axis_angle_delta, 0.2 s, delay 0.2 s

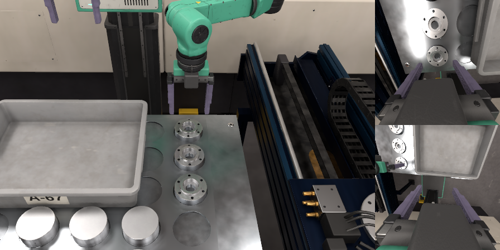R 388 -47 321, 0 0 -100, 0 -100 0, 80. L 412 201 83, 0 0 -100, 1 -100 0, 80. Camera 1053 169 643, -72 3 -69, 2 100 2

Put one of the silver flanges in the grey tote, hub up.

right position: 0.0 0.0 0.0
left position: 0.0 0.0 -5.2; rotation: -0.47 -0.85 -0.25 0.1
